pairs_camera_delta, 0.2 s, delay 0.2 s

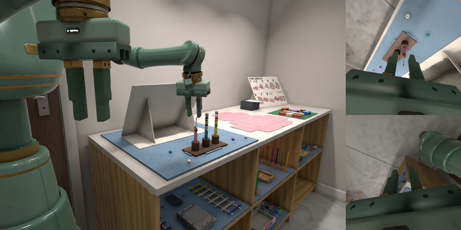R -118 -5 293, -1 97 23, -98 -5 19, 26. L 79 -6 738, 9 92 38, -89 -10 45, 26. Base. Camera 1142, 0 -97 -23

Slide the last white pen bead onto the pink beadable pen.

R: position x=+0 y=+0 z=+0 | L: position x=-9 y=+26 z=-17 rotation rx=-4.2 ry=-15.0 rz=-2.8 grip=-3 | base forward=+0 left=+0 turn_left=+0.0
